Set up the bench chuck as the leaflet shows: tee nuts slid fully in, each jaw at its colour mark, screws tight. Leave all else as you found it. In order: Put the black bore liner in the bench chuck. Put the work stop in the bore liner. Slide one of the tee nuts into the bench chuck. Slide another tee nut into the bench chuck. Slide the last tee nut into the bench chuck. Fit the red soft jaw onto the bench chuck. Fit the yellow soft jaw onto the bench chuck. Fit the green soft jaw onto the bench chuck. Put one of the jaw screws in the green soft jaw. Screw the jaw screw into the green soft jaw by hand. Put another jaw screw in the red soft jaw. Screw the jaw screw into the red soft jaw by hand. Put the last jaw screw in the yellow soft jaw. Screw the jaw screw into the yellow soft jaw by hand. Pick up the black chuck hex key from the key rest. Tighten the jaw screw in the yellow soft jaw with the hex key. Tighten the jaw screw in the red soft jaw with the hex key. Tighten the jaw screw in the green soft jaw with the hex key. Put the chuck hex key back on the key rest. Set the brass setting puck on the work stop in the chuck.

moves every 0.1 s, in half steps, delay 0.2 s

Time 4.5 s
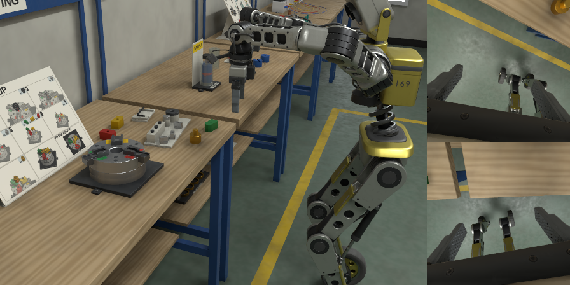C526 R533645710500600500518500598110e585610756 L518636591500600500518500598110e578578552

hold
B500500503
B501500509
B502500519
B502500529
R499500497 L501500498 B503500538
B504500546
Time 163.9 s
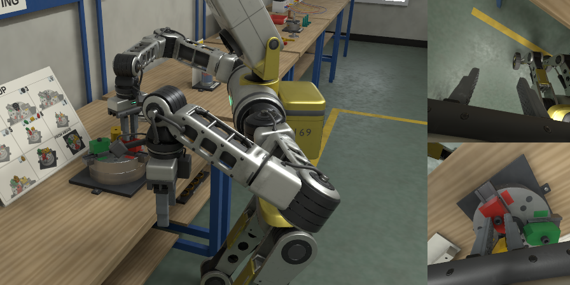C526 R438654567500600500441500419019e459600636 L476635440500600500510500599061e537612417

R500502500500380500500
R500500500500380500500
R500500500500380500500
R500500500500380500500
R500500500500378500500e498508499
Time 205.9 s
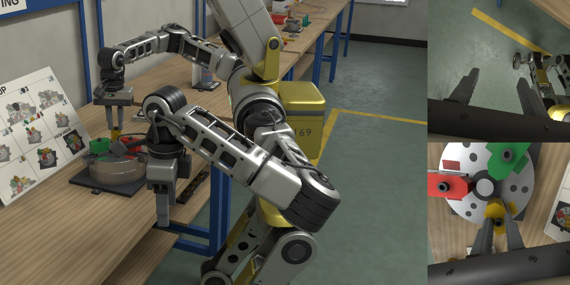C526 R425654584500600500400500503019e465598644 L476635440500600500510500599061e537612417

R500500500500390500500
R500500500500390500500
R500500500500388500500
R500500500500388500500
R500500500500390500500
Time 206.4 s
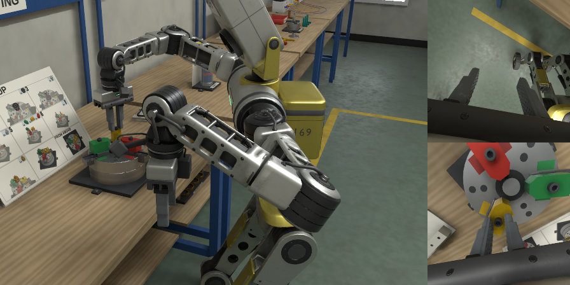C526 R425654584500600500438500422019e464600644 L476635440500600500510500599061e537611417

R500500500500390500500e498504499
R500500500500388500500
R500500500500388500500
R500500500500390500500
R500500500500390500500
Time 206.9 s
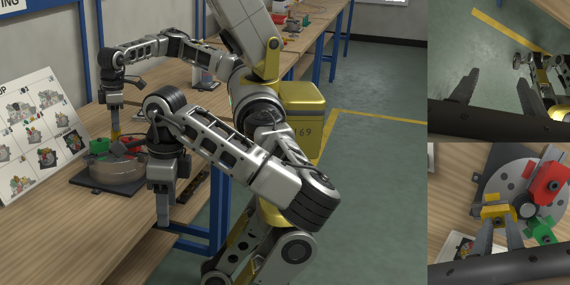C526 R425654584500600500536500407019e464602644 L476635440500600500510500599061e537611417

R500500500500388500500e500502500
R500500500500388500500
R500500500500390500500
R500500500500390500500
R500500500500388500500
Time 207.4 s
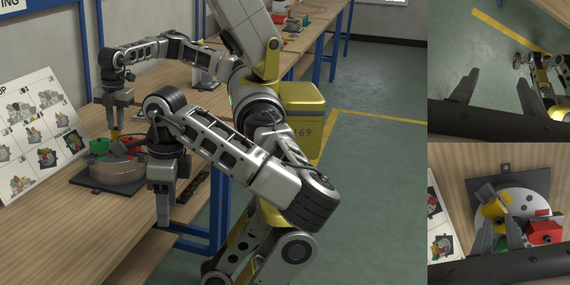C526 R425654584500600500598500483019e464604645 L476635440500600500510500599061e537612417

R500500500500388500500e498504499
R500500500500390500500
R500502500500390500500
R500502500500388500500
R500500500500388500500e500502500
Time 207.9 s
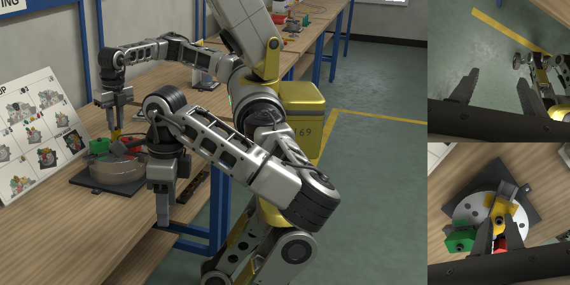C526 R425654584500600500566501575019e463606645 L476635440500600500510500599061e537611417

R500500500500396500480
R500498500500436500500
R500500500500476500500
hold
R500500500500508500500
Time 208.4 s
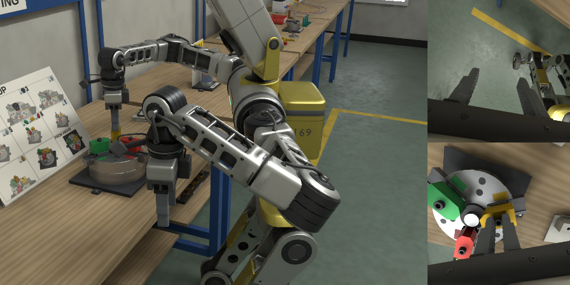C526 R425655584500600499482501598012e463607645 L476635440500600500510500599061e537612417

R500500500500546500500
R500500500500588500500
R500500500500608500500
R500500500500610500500e499490497
R501500498500610500500
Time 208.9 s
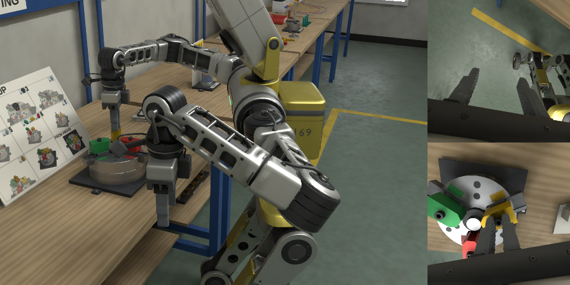C526 R425655584500600500513501599012e463607645 L476635440500600500510500599061e537612417

R501500498500612500500
R500500500498612499500
R500500500498610499500e501488498
R500500500500610500500
R500500500500612500500
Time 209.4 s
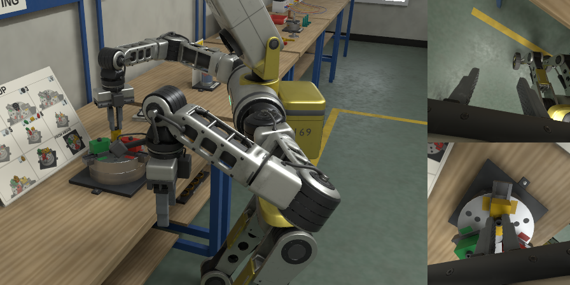C526 R425655584500600500592500540012e464606645 L476635440500600500510500599061e537611417

R501500498500612500500
R501498498500612500500
R501498498500610500500
R498498499498610499500e501488498
R498498499498612499500
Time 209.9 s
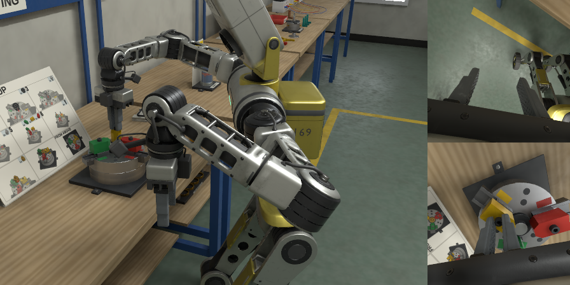C526 R425655584500600501581501441012e464603645 L476635440500600500510500599061e537612417

R499498497500612500500
R501498498502612501500
R499498497500610500500
R498498499500610500500
R499498497500612500500e503486499
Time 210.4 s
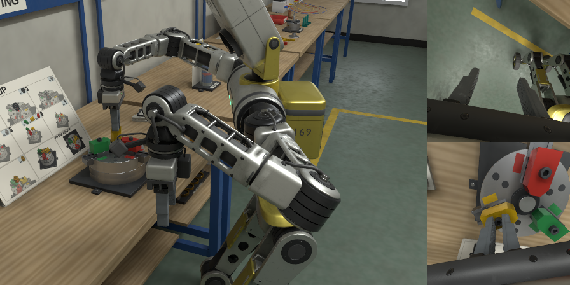C526 R425655584500600501491501400012e464601644 L476635440500600500510500599061e537611417

R499498497500612500500
R499498497500612500500
R499498497500612500500
R498498499499604502500
R499500502500566500500
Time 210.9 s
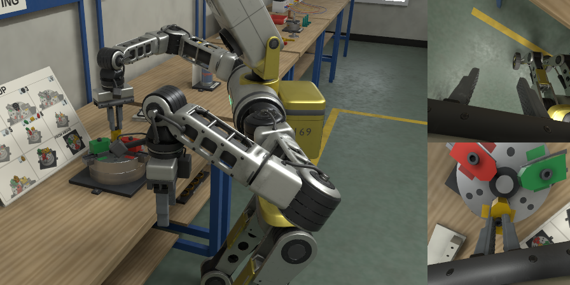C526 R425655584501600500410501456012e464599644 L476635440500600500510500599061e537611417

R499500502
R500500500502504501500
hold
R500500500500500500500
R500500500500500500516
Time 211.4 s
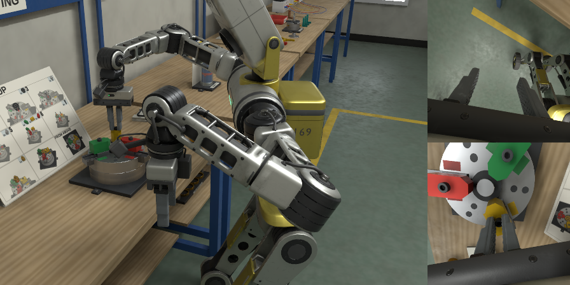C526 R425655584500600500400500505012e465598644 L476635440500600500510500599061e537611417

hold
hold
hold
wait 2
R501484506500496500500
R501470513500490500500
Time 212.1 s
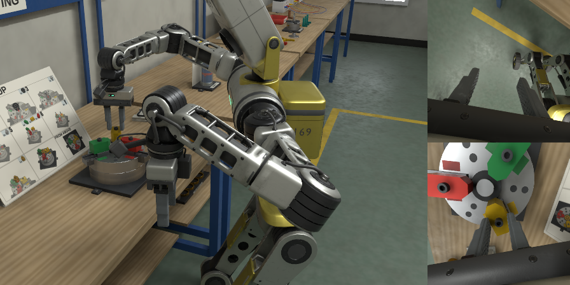C526 R425655584500600500400500505028e465598644 L476635440500600500510500599061e537611417

R500466532500476500500
R503474553500458500500
R504486573500442500500
R504498587500430500500e545512552
R505510593501426498500e548518551
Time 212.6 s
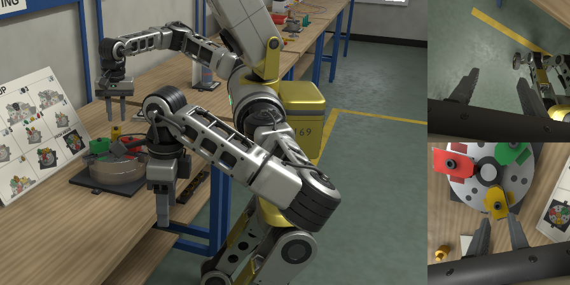C526 R425648590500600500401500487028e468597648 L476635440500600500510500599061e537611417

R505516593501426498500e548520547
R505520593500424500500
R504520594500424500500
R504522594500424500500
R505524593502424501500
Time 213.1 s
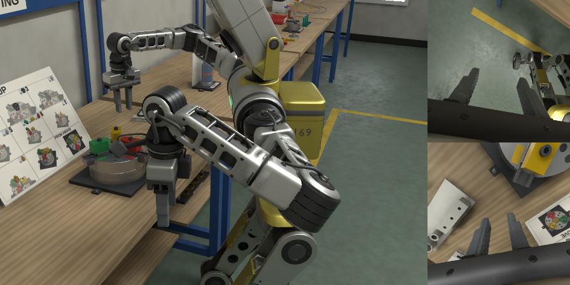C526 R427651615500600500431500428028e481602662 L476635440500600500510500599061e537612417

R505524593502424501500
R505522593500424500500
R505522593500424500500
R505522593502424501500
R505522593502424501500
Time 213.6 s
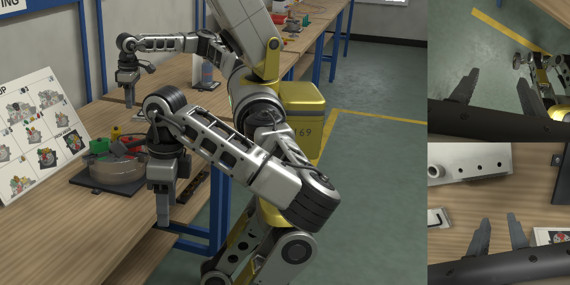C526 R428657640500600500494500400028e494608670 L476635440500600500510500599061e537612417

R505520593500424500500
R504520592500424500500
R503522593500424500500
R504522594502424501500e509498501
R506524591502426501500
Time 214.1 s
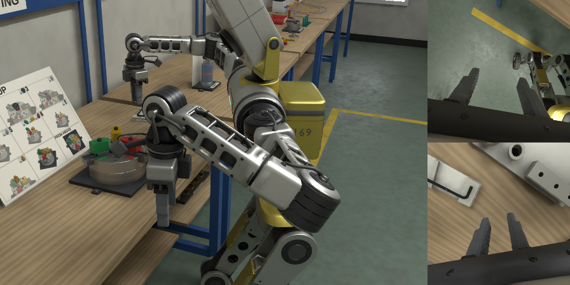C526 R430663665500600500560500420028e501612673 L476635440500600500510500599061e537612417

R505528583502432501500
R504536573500440500500
R503538550500458500500
R501538527502476501500
R501524510502490501500
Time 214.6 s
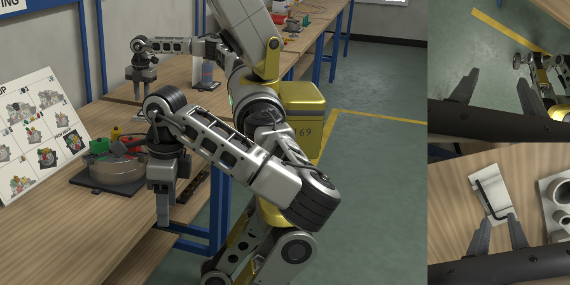C526 R431670688500600499596500471028e502613673 L476635440500600500510500599061e537611417

hold
R500500500
hold
R499502502500500500488
R495508504
R491516506501498498500
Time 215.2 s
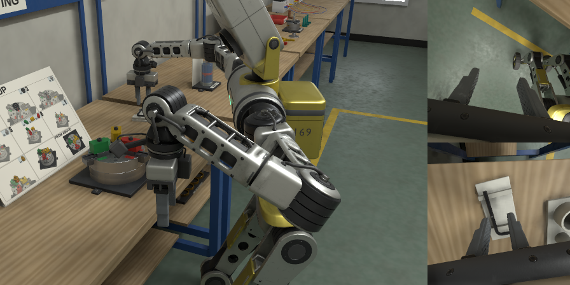C526 R431675692499600500598501482028e501614673 L476635440500600500510500599061e537611417

R487522508
R486526510
R490526508
R495522504
R499516502
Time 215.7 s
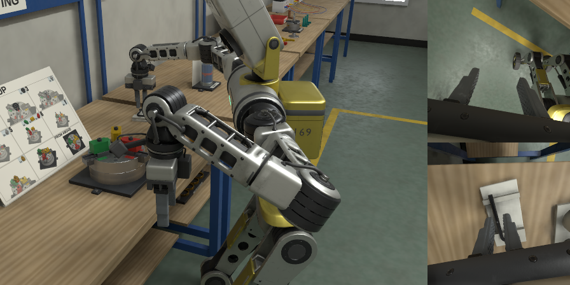C526 R429680694500600500599500483016e497615671 L476635440500600500510500599061e537611417

R500512500
R500508500
hold
hold
R500500500500500500484
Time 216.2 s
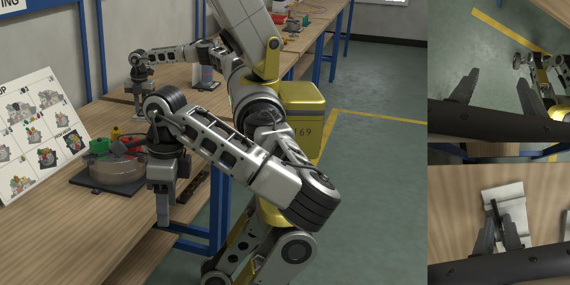C526 R428684694500600500598500483016e495616671 L476635440500600500510500599061e537611417

hold
hold
hold
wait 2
R500484500
R500466500
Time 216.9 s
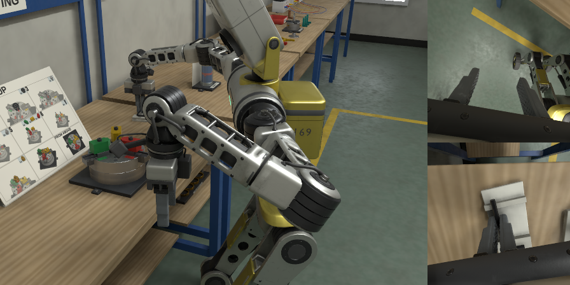C526 R428684694500600500598500483006e495616671 L476635440500600500510500599061e537611417

R499446494
R498436484501496503500
R494438462502488508500
R490446440504482512500
R485458415503474517500
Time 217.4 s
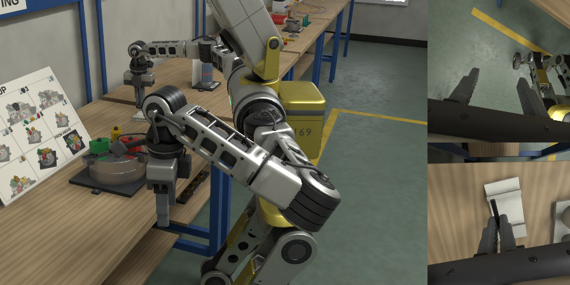C526 R428674693499600501599501484006e497614671 L476635440500600500510500599061e537611417

R482468401503470521500
R483472397502468523500
R481470396502468523500
R480470393500468522500
R480472393497468522500
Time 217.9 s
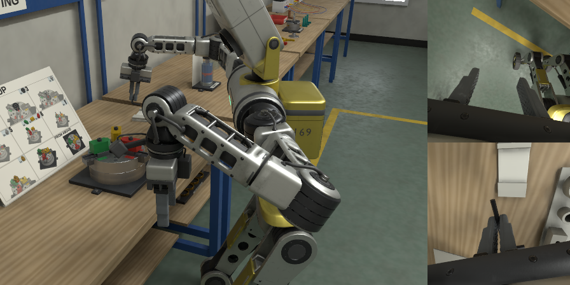C526 R424663671482598502598518508006e506613674 L476635440500600500510500599061e537611417

R482472394497466522500
R483470392497466522500e491490496
R483470390494466523500e483488493
R483470390493466522500e480488494
R483470392491466520500
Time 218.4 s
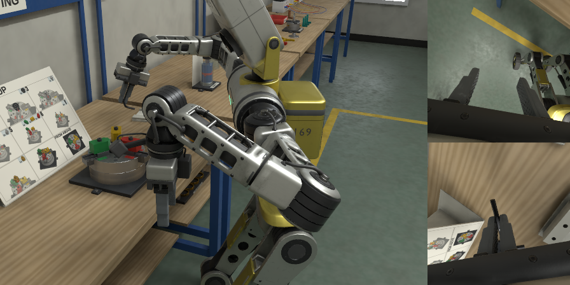C526 R419655642462592493585537536006e505612674 L476635440500600500510500599061e537611417

R484468391491466520500
R485470389489468519500
R485468389487466520500
R486470392487466520500
R488470396488468518500e460488480
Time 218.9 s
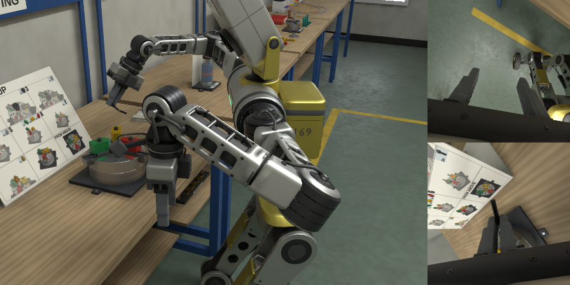C526 R414646612450583473562555556006e498609671 L476635440500600500510500599061e537611417

R490474411488472514500
R492480432491480511500
R496490463494488506500
hold
hold
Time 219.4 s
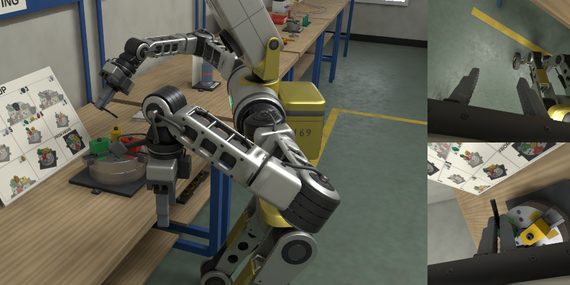C526 R411639587449571451537569563006e488607666 L476635440500600500510500599061e537612417

hold
hold
hold
Re499514502
Re494524498
R500500500e496532502
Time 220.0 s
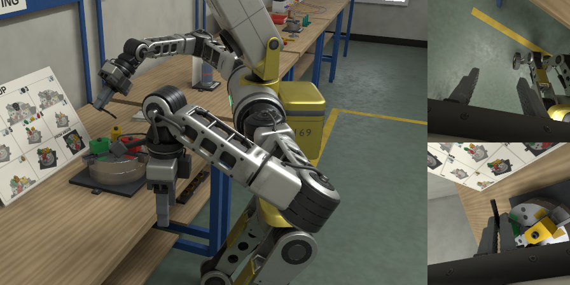C526 R411639585450570450535570563006e487607666 L476635440500600500510500599061e537612417

Re494534498
Re495534497 Le497508498
Re495538497
Re493536496
Re493538493 Le502498501
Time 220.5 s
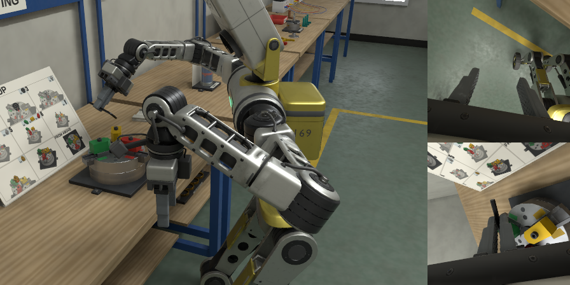C526 R411639585450570450535570563006e486616666 L476635440500600500510500599061e536612417

Re491542489
Re494538491
Re492540487
Re490544483
Re493534488
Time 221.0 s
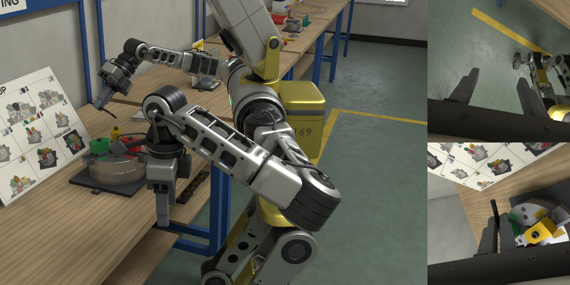C526 R411639586450570450535570563006e484626664 L476635440500600500510500599061e537611417

hold
hold
hold
R502500501491498511500
R503500502481496521500
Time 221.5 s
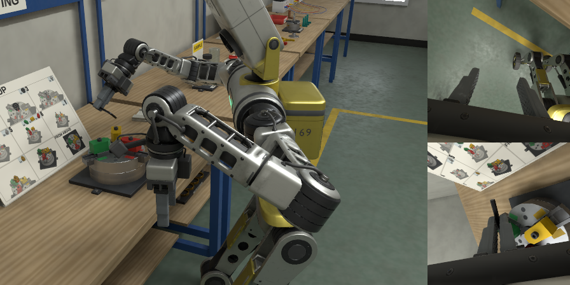C526 R411639585450570450535570563006e482632661 L476635440500600500510500599061e537612417

R507498504474494528500
R509496504471492533500
R509496504471492533500
R509496504473492530500
R508498503476492525500
